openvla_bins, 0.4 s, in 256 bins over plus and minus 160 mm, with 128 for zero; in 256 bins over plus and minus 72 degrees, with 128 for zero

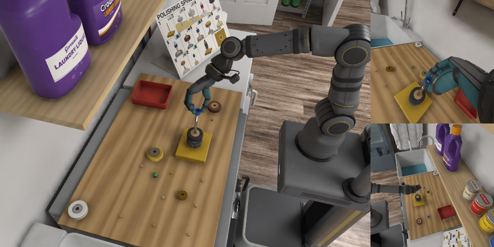R 40 -44 934, 1 87 49, -100 6 -8, 16, tips 13 25 104, 20 53 105, 5 53 105. Base. Camera 902, 3 -64 -76

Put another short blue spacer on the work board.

115 101 162 132 128 128 2 129 129 128 128 128 128 128 127 128 128 128 128
